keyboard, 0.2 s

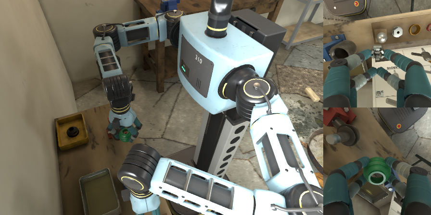R -127 606 448, 0 100 0, 95 0 -30, 25, tips 20 -20 130, 19 21 130, -19 25 131, -19 -25 131. L -40 584 190, 0 100 0, 26 0 -97, 19, tips 19 18 131, 19 -17 131, -19 -7 127, -19 7 128. Base. Camera 778, 0 72 69, 100 0 0

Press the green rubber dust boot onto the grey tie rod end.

R> a10 r10 w14 e1 x15 L> x15
